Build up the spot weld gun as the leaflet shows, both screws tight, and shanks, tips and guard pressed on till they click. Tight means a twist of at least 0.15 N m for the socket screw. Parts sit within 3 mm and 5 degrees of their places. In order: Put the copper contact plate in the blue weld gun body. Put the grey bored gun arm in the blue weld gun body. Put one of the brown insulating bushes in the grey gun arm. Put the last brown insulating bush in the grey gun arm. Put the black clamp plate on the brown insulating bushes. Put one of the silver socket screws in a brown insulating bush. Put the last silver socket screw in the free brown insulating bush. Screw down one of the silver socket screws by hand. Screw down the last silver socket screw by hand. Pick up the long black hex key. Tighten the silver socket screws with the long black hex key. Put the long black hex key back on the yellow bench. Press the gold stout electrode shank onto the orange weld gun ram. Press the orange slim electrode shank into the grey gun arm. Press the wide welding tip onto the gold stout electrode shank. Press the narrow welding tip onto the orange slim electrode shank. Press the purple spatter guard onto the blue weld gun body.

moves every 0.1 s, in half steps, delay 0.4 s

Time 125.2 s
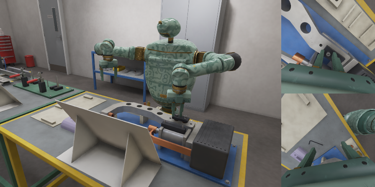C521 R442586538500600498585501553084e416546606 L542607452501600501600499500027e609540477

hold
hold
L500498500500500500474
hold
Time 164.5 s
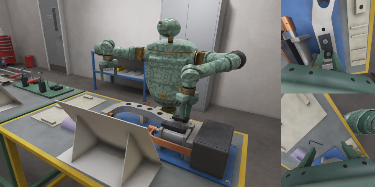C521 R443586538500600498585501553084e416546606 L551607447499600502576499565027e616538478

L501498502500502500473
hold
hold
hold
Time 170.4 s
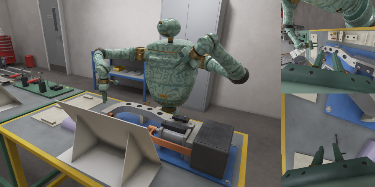C521 R436621525499600501498501400030e418552592 L540556484449571548553570453028e624559479

R500498500
hold
B501501499
B504503497
B509506495
B515509492
B519512489
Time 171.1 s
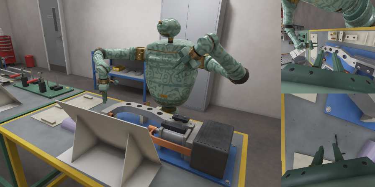C521 R436621525499600501498501400030e418552592 L540556484449571548553570453028e624559479

B520513488
B520513488
B518512490
B514510492
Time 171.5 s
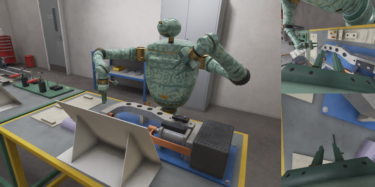C521 R435620522499600501496501400030e418552590 L539556479450571549553570452028e623559474

B509506495
L501498504
hold
hold
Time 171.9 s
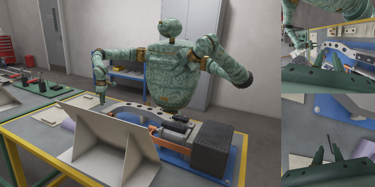C521 R434621516499600501493501400030e419552585 L536556470451571551551570450028e620559462

hold
R501518502
R499534504
R499534503
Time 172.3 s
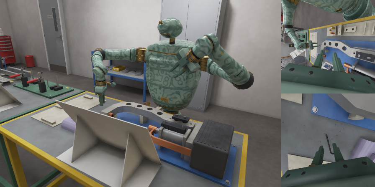C521 R433620515499600501492501400030e419552583 L535556469452571551551570450028e619559459

R501526502
R501516502
R501508502
R500504500
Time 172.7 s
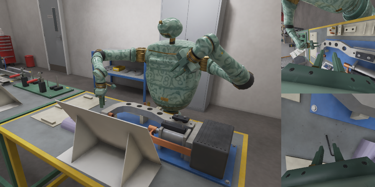C521 R433625515499600501492501400030e419554583 L535556469452571551551570450028e619559459

hold
hold
hold
R503522501
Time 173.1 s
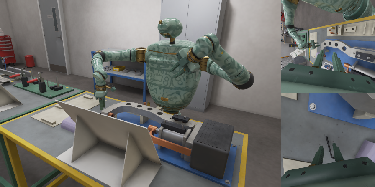C521 R433628515499600501492501400030e419556583 L535556469452571551551570450028e619559459

R503544503
R503546503
R501532502
R501516502
R503506501
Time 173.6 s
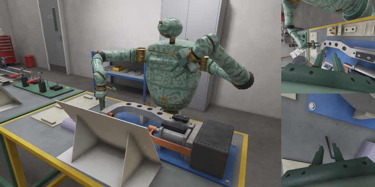C521 R433630515499600501492501400030e419557583 L535556469452571551551570450028e619559459

hold
R500500500
hold
hold
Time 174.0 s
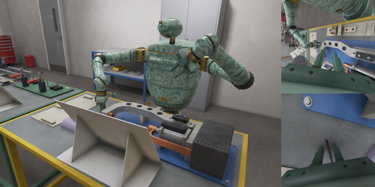C521 R434638516499600501492501400030e420560582 L535556469452571551551570450028e619559459

R500500500500500500470
hold
hold
hold
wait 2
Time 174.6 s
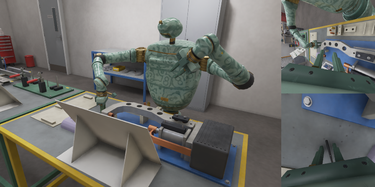C521 R434638516499600501492501400016e420560582 L535556469452571551551570450028e619559459

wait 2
R500486500
R502468499
R503444497500496500500
R506424498499488498500
R511404496494474494500
R516392492489458491500
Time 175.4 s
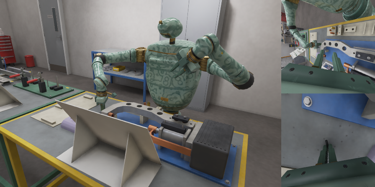C521 R434637515499600501492501400006e420560582 L535556469452571551551570450028e619559459

R521388493486446490500
R523388492484442491500
R525390491482440491500
R528394488480438492500
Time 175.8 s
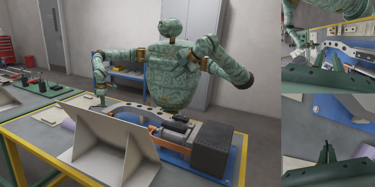C521 R435622514501600498502498400006e419554584 L535556469452571551551570450028e619559459

R535402486477438495500
R546410480475438496500
R564426476474440498500
R579444471472440499500
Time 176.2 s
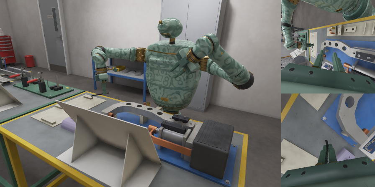C521 R439599512510599489540486410006e419547589 L535556469452571551551570450028e619559459

R588470465470442500500
R593486463468442500500
R594492465467444503500
R595494469465446504500
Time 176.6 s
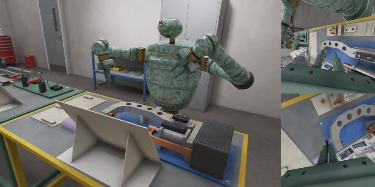C521 R449580507519596478574471440006e419544587 L535556469452571551551570450028e619559459

R598496466464446506500
R599496462462446507500
R602496458461448509500
R608496458459450510500
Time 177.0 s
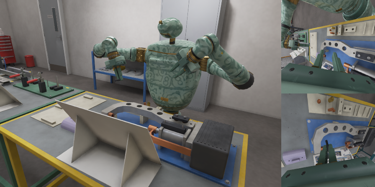C521 R468576499530590468592464483006e420546579 L535556469452571551551570450028e619559459

R613496459459454510500
R611498459461456509500
R601500461463462511500
R588500465469470509500
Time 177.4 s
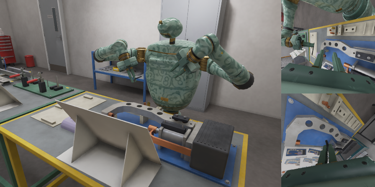C521 R489575490539582459591471529006e424552567 L535556469452571551551570450028e619559459

R564498476480484505500
R542498486491494503500
R521498493496498501500
R509500497
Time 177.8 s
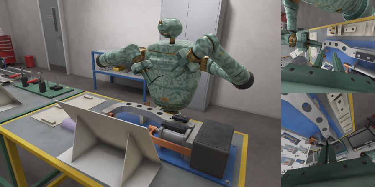C521 R512574481547574452578491562006e432558551 L535556469452571551551570450028e619559459

hold
hold
R501498502
hold
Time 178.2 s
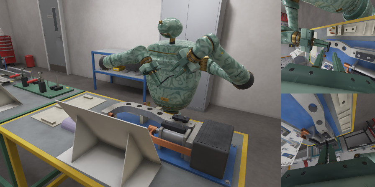C521 R522573478549570449572499569006e438559544 L535556469452571551551570450028e619559459

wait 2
L491512511
L481528519502498499500
L471538527
L470542529
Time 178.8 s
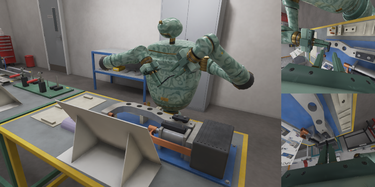C521 R523573477549570449572499569006e438559544 L535556469452571551551570450028e619559459

L475534526
L485520518
L493510511
L498504505
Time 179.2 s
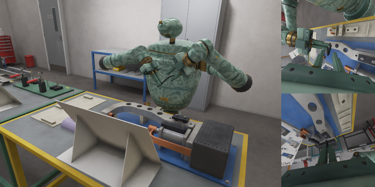C521 R523573477549570449572499569006e438559544 L531563473452571551551570451028e618563459

L501502502
hold
hold
hold
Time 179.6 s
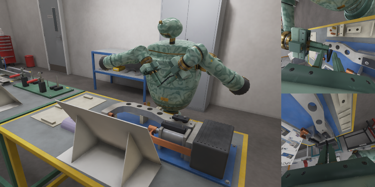C521 R523573477549570449572499569006e438559544 L528567476451571551551570451028e616566459

L501500502500500500472
hold
hold
hold
hold
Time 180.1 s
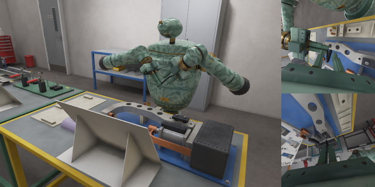C521 R523573477549570449572499569006e438559544 L528567476451571551551571451028e616567459

hold
hold
hold
R501498502500500500526
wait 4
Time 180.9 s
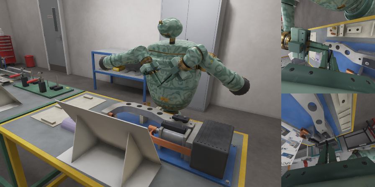C521 R523573477550570449572499569006e438559544 L528567476451571551551571451006e616567459

hold
L505494496
L511484490
L522478478498502501500
L531476460496504499500
L534486452483514500500
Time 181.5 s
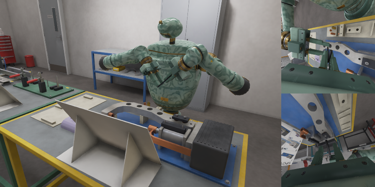C521 R523573478550570449572499569032e438559544 L528567476451571551551570451006e616567459

L530506458466528499500
L520522467453540499500
L516526473451546498500e477494495
L514528478452548496500e477494495
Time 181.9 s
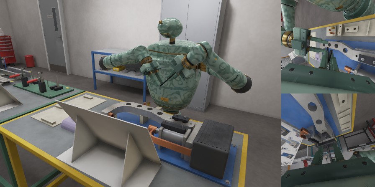C521 R523573478550570449572499569032e438559544 L532564471452571551551570449006e618563459

L512528479455550492500e485480494
L512528479457552492500e492466496
L512526479460552488500e497462499
L512526481464552487500e497462499
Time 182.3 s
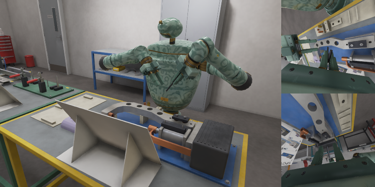C521 R523573478550570449572499569032e438559544 L537567463464585539533551421006e616560458

L512530481465554485500e495464498
L512530479469552483500e491468499
L511526482473548482500e489478499
R501498502 L509526489480536486500e492488501
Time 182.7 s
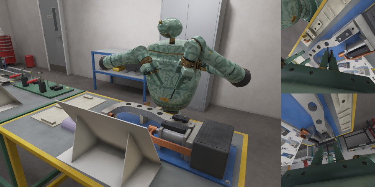C521 R523573477550570449572499569032e438559544 L540573458481596521501522402006e614554457

L507530495490520491500e498502501
L503524497497508497500
L501514497
L502504499
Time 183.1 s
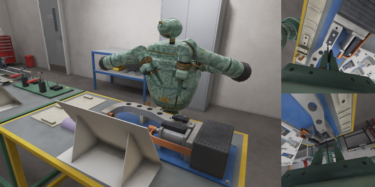C521 R523573477550570449572499569032e438559543 L543580453497600503466502406006e612548457

L501500502
hold
hold
hold
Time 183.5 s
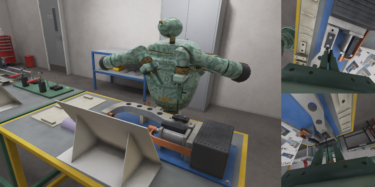C521 R523573477550570449572499569032e438559544 L544585452501600499457499410006e612549457

hold
L503508501
L504516501500502500500
L504516501
L503510501
L500506500
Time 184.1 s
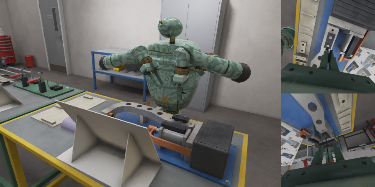C521 R523573478550570449572499569032e438559544 L544585452501600499457499410006e612550457

L500504500500498500500
L501504502500492500500
L501504502500490500500
L501502502500506500500
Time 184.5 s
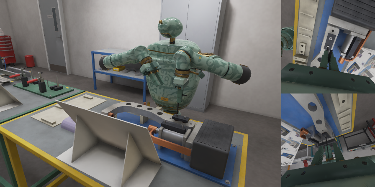C521 R523573477550570449572499569032e438559544 L544588452501600499456499410006e613552457

L500502500500520500500
L500502500500508500500
L503500501500488500500
L503500501500490500500
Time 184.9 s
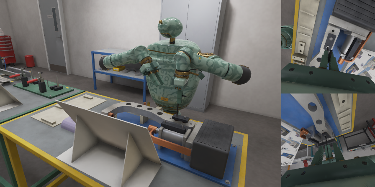C521 R523573478550570449572499569032e438559544 L544589452501600499460499408006e613552457

L503502501500500500500
L501502502499504498500
hold
hold
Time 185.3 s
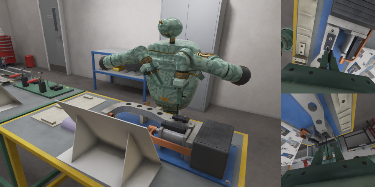C521 R522573478550570449572499569032e438559544 L544590452501600499457499410006e613553457

L502500499
L502500499500502500500
L502500499500512500500
L500500500500522500500
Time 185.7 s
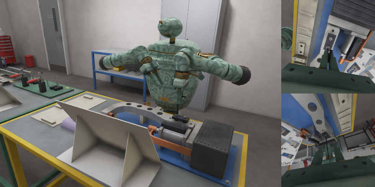C521 R522573478550570449572499569032e438559544 L544590452501600498456499410006e613553457

L500500500499526498500
L500500500499528498500
L500500500500528500500
L500500500500526500500
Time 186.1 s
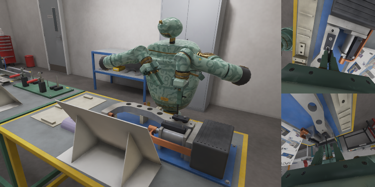C521 R522573478550570449572499569032e438559544 L544590452500600499453499412006e613553457

L500500500500522500500
L500500500500516500500
L500500500500512500500
L500500500500510500500
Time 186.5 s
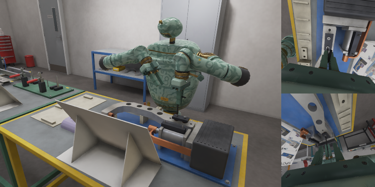C521 R522573478550570449572499569032e438559544 L544590451501600498438499422006e613555457

L502500499502510499500
L502500499502510499500e502496499
L500500500500512500500
L500500500500512500500
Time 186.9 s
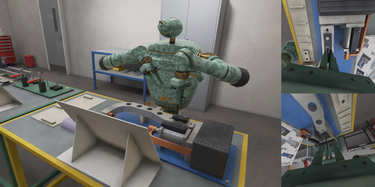C521 R523573478550570449572499569032e438559544 L544590451500600498429499430006e612556457

L500500500500500500500
hold
hold
R500500500
